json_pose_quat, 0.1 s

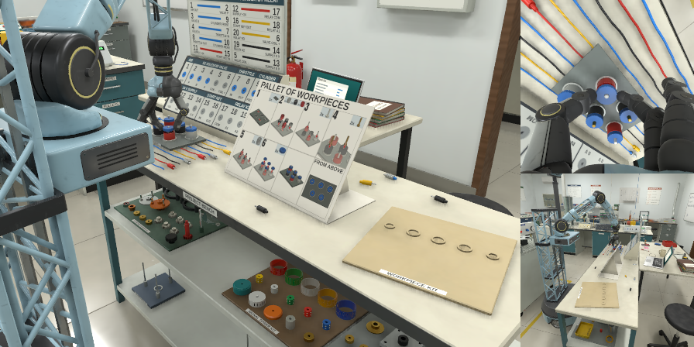R 616 440 72, -1 1 -100, -64 77 2, 34, tips 0 -31 176, 30 100 174, 0 27 178, -30 100 175. Base. Camera -310 -841 566, 68 62 -41, 67 -74 -1
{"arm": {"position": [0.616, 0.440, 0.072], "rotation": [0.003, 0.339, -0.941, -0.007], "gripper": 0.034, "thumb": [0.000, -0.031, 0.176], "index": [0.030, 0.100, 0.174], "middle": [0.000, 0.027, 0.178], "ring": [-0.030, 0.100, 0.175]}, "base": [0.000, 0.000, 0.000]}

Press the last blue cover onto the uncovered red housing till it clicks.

{"arm": {"position": [0.616, 0.440, 0.069], "gripper": 0.020, "thumb": [0.000, -0.025, 0.174], "index": [0.030, 0.100, 0.175], "middle": [0.000, 0.019, 0.176], "ring": [-0.030, 0.099, 0.175]}}
